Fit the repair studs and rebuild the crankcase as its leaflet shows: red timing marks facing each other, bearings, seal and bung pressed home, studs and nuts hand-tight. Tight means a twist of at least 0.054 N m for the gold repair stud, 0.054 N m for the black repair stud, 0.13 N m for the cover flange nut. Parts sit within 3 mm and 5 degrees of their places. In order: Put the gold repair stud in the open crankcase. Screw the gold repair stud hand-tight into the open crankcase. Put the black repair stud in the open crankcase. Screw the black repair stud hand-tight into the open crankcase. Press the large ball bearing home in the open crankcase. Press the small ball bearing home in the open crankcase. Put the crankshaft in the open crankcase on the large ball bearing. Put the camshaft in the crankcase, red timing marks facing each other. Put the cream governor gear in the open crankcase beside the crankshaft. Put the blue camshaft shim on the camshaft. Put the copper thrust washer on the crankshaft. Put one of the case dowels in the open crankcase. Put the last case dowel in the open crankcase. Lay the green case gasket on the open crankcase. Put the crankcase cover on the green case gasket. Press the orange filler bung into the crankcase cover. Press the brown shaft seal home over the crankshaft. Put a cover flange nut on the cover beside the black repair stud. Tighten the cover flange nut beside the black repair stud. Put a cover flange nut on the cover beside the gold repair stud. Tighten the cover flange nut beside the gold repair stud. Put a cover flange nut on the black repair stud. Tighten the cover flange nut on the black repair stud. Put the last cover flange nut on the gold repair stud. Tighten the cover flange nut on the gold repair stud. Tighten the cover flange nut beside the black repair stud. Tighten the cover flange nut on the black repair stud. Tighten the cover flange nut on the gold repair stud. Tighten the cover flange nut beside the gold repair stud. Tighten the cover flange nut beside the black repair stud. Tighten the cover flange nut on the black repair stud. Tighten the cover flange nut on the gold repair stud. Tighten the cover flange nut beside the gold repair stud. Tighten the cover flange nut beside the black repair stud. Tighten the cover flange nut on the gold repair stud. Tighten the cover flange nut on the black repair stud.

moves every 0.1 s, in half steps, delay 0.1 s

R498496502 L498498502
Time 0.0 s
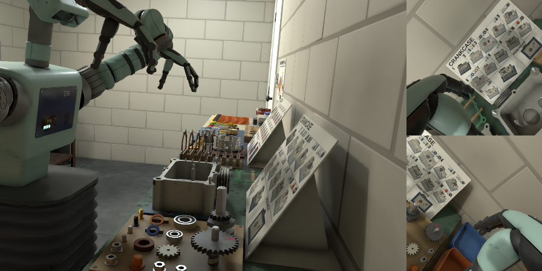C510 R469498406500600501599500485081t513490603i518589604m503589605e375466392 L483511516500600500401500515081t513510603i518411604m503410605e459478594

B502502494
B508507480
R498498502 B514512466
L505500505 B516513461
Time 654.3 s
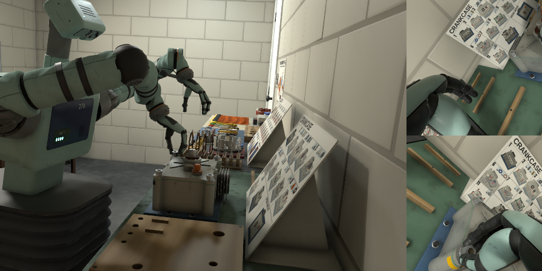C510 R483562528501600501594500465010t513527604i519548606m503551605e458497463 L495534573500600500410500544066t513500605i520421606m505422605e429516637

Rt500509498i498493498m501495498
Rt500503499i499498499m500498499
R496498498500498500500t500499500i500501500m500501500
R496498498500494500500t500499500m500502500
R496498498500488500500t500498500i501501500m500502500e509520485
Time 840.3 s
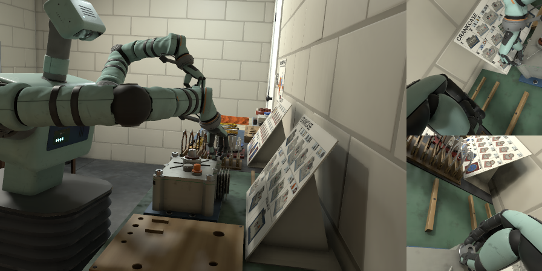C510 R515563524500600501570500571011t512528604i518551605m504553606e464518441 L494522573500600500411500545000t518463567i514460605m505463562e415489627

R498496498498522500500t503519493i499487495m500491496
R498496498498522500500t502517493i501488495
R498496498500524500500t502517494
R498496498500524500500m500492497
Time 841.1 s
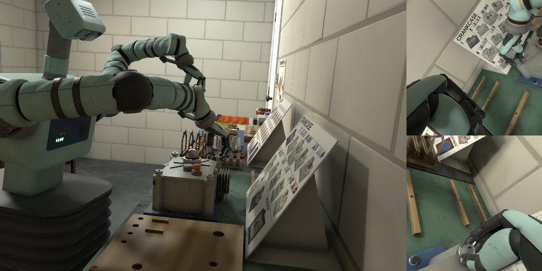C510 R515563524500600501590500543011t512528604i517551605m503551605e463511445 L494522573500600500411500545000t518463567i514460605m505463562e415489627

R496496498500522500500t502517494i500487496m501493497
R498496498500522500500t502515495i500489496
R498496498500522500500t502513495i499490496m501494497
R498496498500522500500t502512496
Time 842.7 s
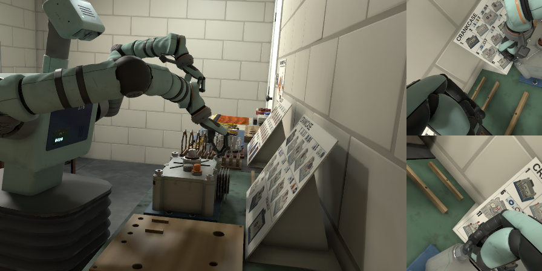C510 R515561523501600501600499492000t512544598i518541601m503545603e461503457 L494522572500600500411500545000t518463567i514460605m505463562e415489627

hold
R494502502
Rt502496503i500502502m501499500
Rt502492504i500504503m501500501
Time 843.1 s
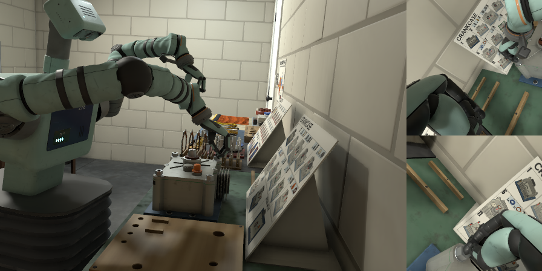C510 R516562523501600501600500493000t512547597i517537600m503543603e461504457 L494522573500600500411500545000t518463567i514460605m505463562e415489627

R494500502t502491504i500505503m501501501
R494498502t502489504i500507503m501504501
R498494504t501485504i500511502m500509501
Rt501483504i500513502m500511502
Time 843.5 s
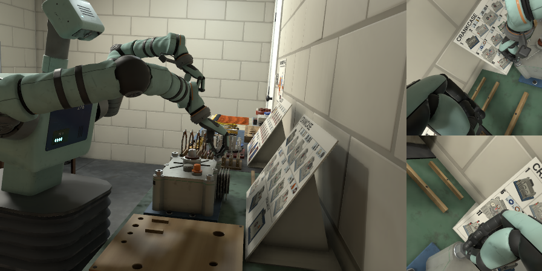C510 R515561523500600501600500493000t512537602i518545604m503546604e461503457 L494522572500600500411500545000t518463567i514460605m505463562e415489627

Rm500509501
Ri500508501
R496496496500500500500t500497500i500503500
hold
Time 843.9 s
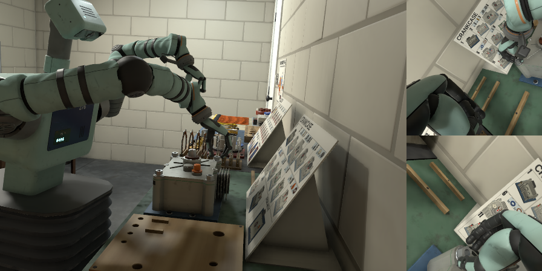C510 R516561524500600501600500493021t513523605i518556605m503556605e461503458 L495522573500600500411500545000t518463567i514460605m505463562e415489627

hold
hold
R498498498500492500500
R496500500500454500500
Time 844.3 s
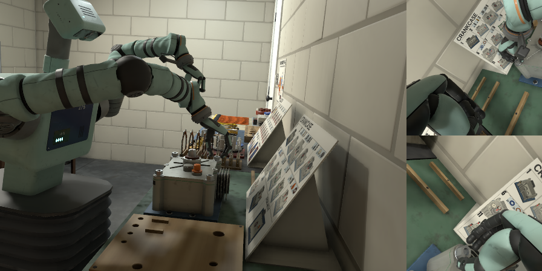C510 R515561524500600500600500494022t513522605i518557605m503557605e461503458 L494522573500600500411500545000t518463567i514460605m505463562e415489627

R496502500500414500500
R496504496502394502500
R498504494502390502500
R500504496502392500500
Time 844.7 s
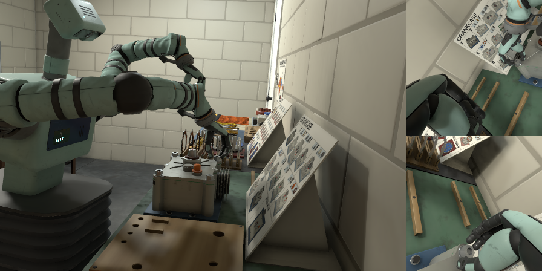C510 R515562524498600500583502555022t513522604i518557605m503557605e463512445 L494522573500600500411500545000t518463567i514460605m505463562e415489627

R498504500502398500500
R498502500504436500500
hold
R496498498
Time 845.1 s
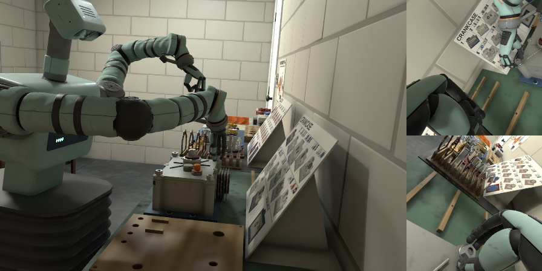C510 R515563524499600500538500592022t513522604i518557605m503557605e464525443 L494522573500600500411500545000t518463567i514460605m505463562e414489627

R496498498500500498500
hold
Rt500504500i500498500m500497500
R498498498500502500500t500506500i500496500m500495500
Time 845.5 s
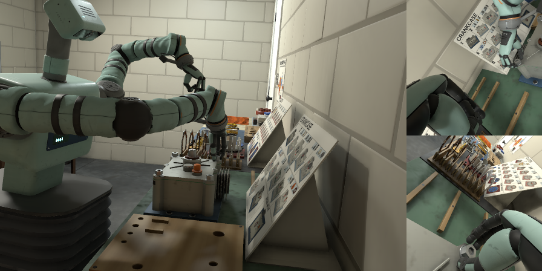C510 R515563524499600500538500592022t513522604i518557605m503557605e464525443 L494522573500600500411500545000t518463567i514460605m505463562e415489627

R498498498500508500500i500496500m500495500
R498498498500534500500t500505500i500495500m500494500
R498498498500560500500t500505500i500495500m500494500
R498498498500570500500i500495500
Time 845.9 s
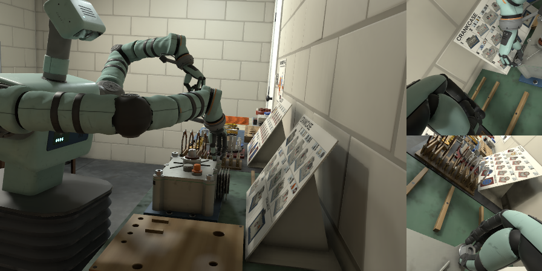C510 R515563524499600500554501584012t513527605i518553605m503551606e464523442 L494522573500600500411500545000t518463567i514460605m505463562e415489627

R496500500500574500500t501507498i500495498m501496498
R496502500500576500500t503523491i499484494m501490496
R498500500500570500500t506534482i498477489m501485493e493454539
R496500500500544500500t506531484i498480491m501487494
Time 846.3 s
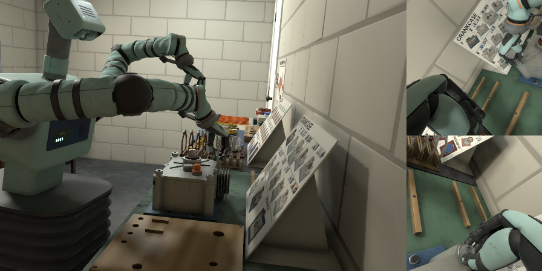C510 R515563523499600500591500542004t510531604i518548605m504547605e463513445 L494522573500600500411500545000t518463567i514460605m505463562e415489627

Rt507527486i498483492m500490495
R498504504500502500500t508519491i497485493m500496498
Rt501501501i497489495m500501501
Rt500477512i500504503m500510505
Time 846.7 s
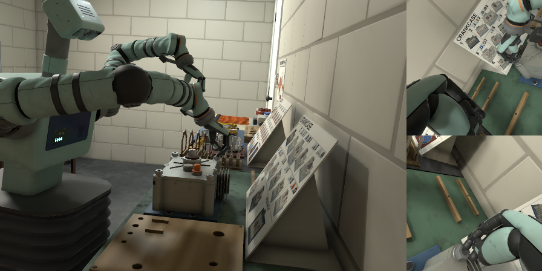C510 R516562523500600501595499530000t513555593i518539601m503538600e462508448 L494522572500600500411500545000t518463567i514460605m505463562e415489627

Rm499509505
Rt501478508i501518507m500510503
R488508505t502476505i500520504m501511501
R496514504i499514501m501509500
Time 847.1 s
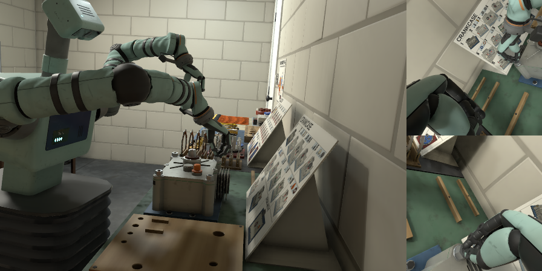C510 R515560523501600501595499530001t512534604i518547605m503549605e462508448 L493521572500600500411500545000t518463567i514460605m505463562e414489627

R500512502m501507500
Rt500496499i500502499
R496494496i500499500m500501500
hold
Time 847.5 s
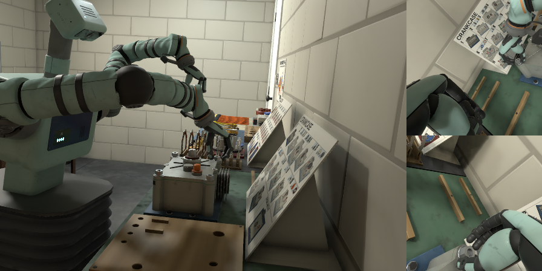C510 R516563524499600501595500530023t513522605i518558605m504557605e463508449 L495522573499600500411500545000t518463567i514460605m505463562e415489627

Ri500499500
Rt500500501
R498502500500472500500
R498504498500428500500
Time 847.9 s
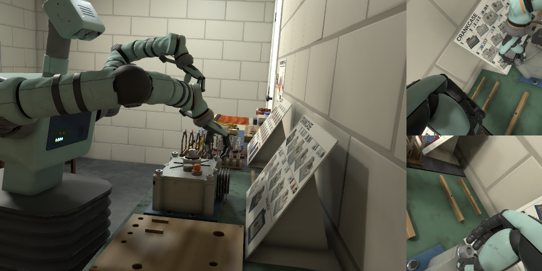C510 R515562524500600500594500534023t513521604i518557605m503557605e462508448 L494522573500600500411500545000t518463567i514460605m505463562e415489627

R498500494500430500500t500501500
R498498494502468500500
R498498498502492500500
hold
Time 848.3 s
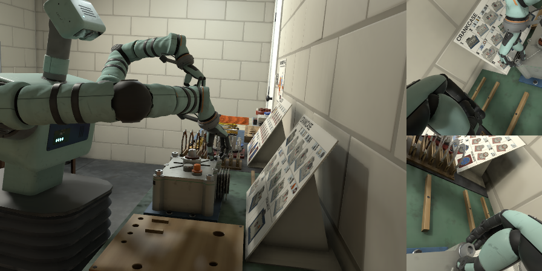C510 R515563523499600500576500565022t513522605i518557605m503557605e463516442 L494522572500600500411500545000t518463567i514460605m505463562e415489627

hold
R498498498500496500500m500499500
R498498496500468500500
R498498496500444500500
